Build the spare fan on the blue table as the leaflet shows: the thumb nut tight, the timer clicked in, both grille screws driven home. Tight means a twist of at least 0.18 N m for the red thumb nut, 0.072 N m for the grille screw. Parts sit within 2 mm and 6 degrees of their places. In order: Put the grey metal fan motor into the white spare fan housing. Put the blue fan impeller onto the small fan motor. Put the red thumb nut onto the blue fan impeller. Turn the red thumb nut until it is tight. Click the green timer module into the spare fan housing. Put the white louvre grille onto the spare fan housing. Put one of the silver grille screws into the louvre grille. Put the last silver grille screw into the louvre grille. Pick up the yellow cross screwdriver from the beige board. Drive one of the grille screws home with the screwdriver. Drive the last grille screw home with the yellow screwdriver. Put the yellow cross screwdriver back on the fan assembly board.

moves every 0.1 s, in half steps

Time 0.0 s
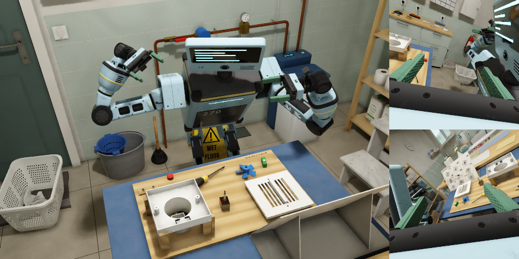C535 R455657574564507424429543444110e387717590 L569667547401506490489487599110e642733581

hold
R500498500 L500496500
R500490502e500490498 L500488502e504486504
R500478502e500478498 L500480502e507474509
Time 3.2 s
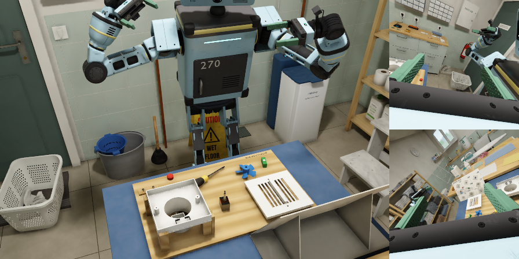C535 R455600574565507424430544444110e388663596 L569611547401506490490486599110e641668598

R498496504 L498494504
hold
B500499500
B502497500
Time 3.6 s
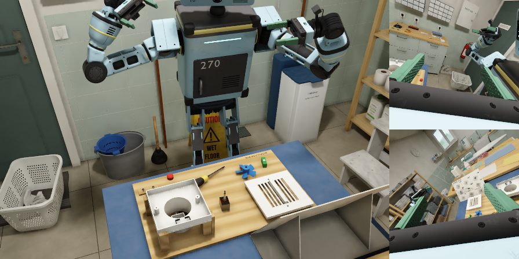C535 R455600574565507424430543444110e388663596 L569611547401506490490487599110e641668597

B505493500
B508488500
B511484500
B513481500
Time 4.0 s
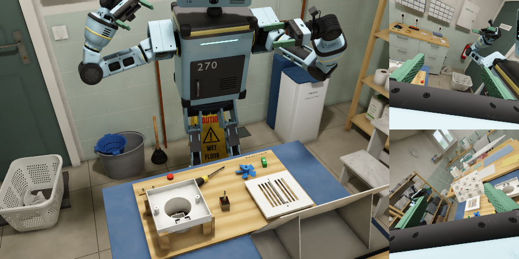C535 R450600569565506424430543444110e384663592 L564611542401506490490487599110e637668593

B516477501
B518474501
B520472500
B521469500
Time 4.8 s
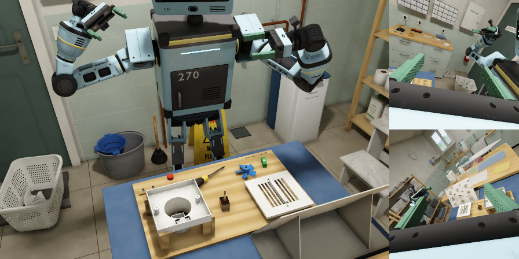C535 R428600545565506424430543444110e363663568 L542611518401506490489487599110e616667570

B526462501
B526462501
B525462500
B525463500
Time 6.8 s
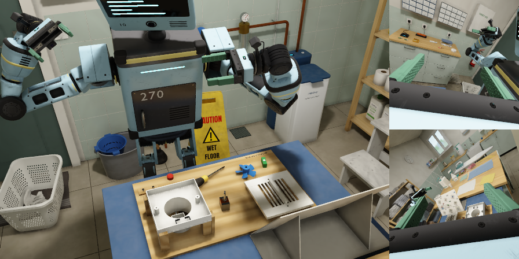C535 R393600505565506425430544443110e326663526 L507611479401506490489487599110e579667530

hold
hold
E504503
E524515
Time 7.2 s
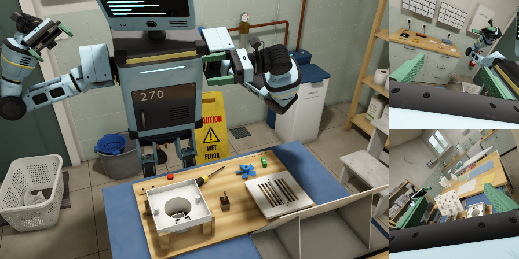C535 R393600506565506425430543443110e326663526 L507611479401506490489487599110e579667530

E554534
E583553
E597561
E589557
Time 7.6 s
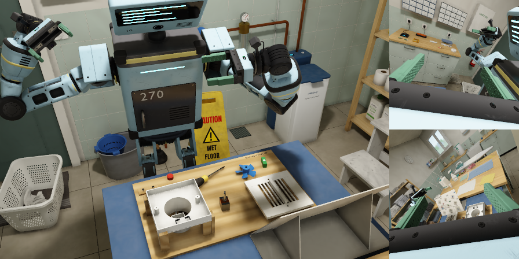C535 R393600505565506425430543443110e326663526 L507611479401506490489487599110e579667530

E561539
hold
hold
hold
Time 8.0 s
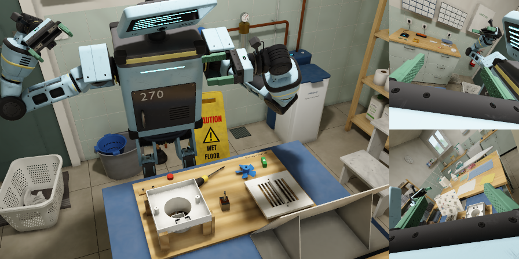C535 R393600505565506424430543443110e326663526 L507610479401506490489487599110e579667530

hold
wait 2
L502520496502500492500
L505544494501500483492
L509574491502500472500
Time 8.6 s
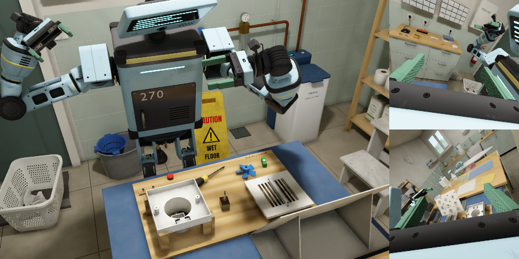C535 R393600505565506424430543443110e326663526 L507615479401512490488487598109e580667531

L511598485502500461486
L512610484505500456500
L514612484506500454494
L516614485504500453500
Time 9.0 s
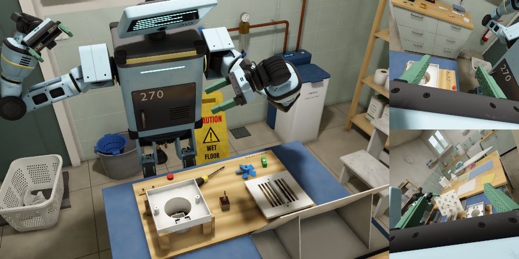C535 R393600505565506425430543443110e326663526 L510638475410542491484488598089e583667533

L516612485504500453494
L518610484504500453500
L518608484504500453494
L518610484504502453500
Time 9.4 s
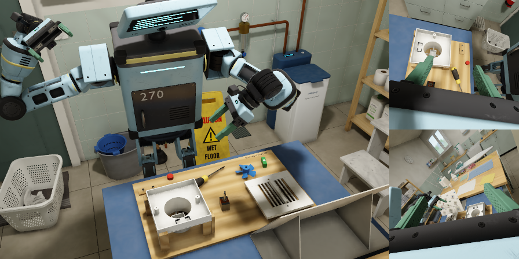C535 R393600505565506424430543443110e326663526 L513662472430571492481492598077e583666533

L518610486503502455493
L520608485503500455500
L520604485506500454494
L520604485506500454500
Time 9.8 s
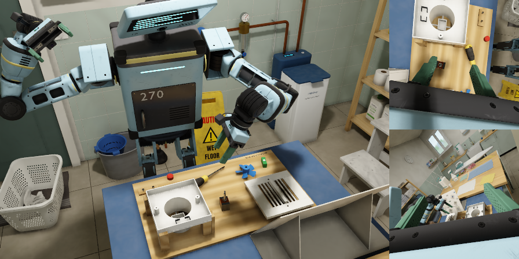C535 R393600506565506424430543443110e326663526 L518686469458590496479495598064e580667530

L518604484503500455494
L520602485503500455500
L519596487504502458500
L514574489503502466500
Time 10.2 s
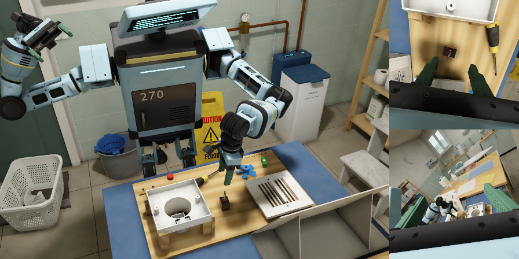C535 R393600506565506424430543443110e326663526 L522709465490599499479498598058e574670526

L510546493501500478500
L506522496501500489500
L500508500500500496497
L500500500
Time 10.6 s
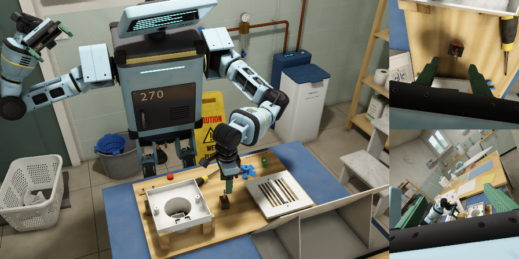C535 R393600506565506424430543443110e326663526 L523716464500600500479500598055e571670524

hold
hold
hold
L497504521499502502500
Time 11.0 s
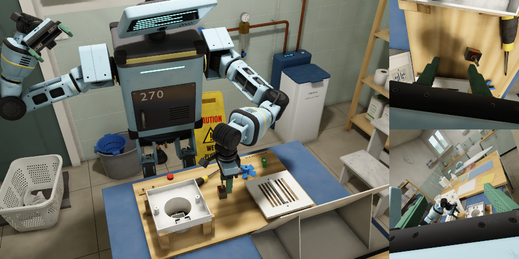C535 R393600505565506425430543443110e326663526 L523715464500600500479500598055e571670524

L492506540500504500500
L491508549500506500500
L492508545500506500500
L496506527
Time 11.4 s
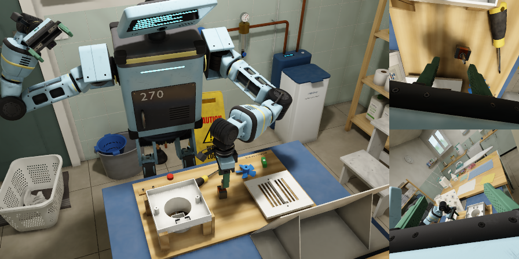C535 R393600506565506425430543443110e326663526 L521717474500600499483501598055e575673528

L498502508502502501500
hold
hold
L498520514
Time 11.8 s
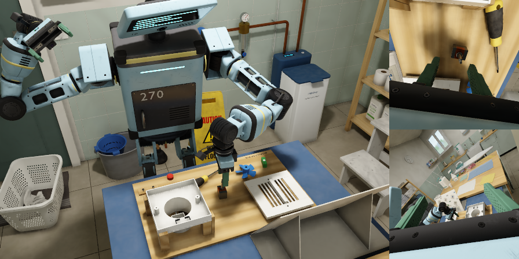C535 R393600505565506425430543443110e326663526 L521717475500600500484500599055e576673529

L496544527
L497558521
L499560506
L500562500
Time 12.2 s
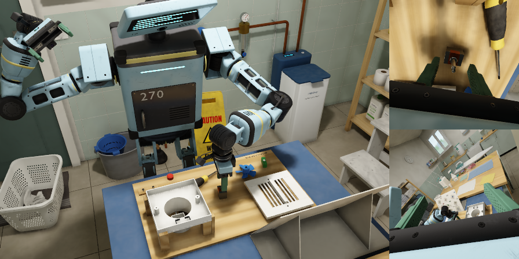C535 R393600506565506425430543443110e326663526 L521728478500600500484500599055e577678532

L500560500
L500542500
L500522500500500500460
L500508500500500500460
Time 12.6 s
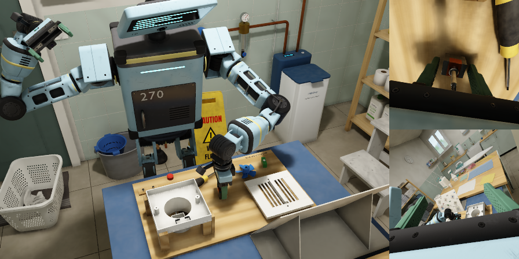C535 R393600506565506424430543443110e326663526 L521738478500600500483500599055e575682533

L500504500500500500460
L500500500500500500460
hold
L500492500
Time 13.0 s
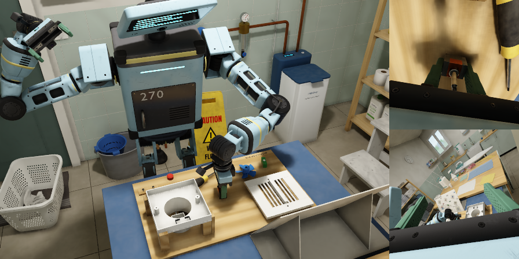C535 R393600505565506424430543443110e326663526 L521738478500600500484500599040e575682533

L500478500
L497456496500508500500
L493438492500520500500
L481420484500540500500
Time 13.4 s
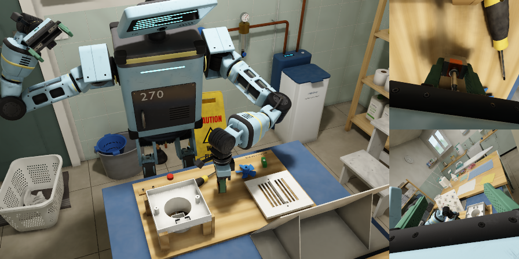C535 R393600506565506425430543443110e326663526 L520728477500600500494500600040e576678531

L468412474500556500500
L458416467500564500500
L453428463500564500500
L443446456500564500500
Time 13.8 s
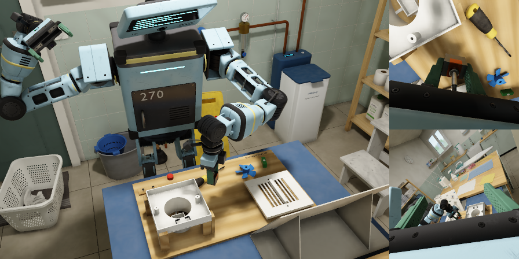C535 R393600505565506424430543443110e326663526 L510711470500600500541500591040e569668522

L433466449500566500500
L428486442500566500500
L421496437499566502500
L419502436499564502500
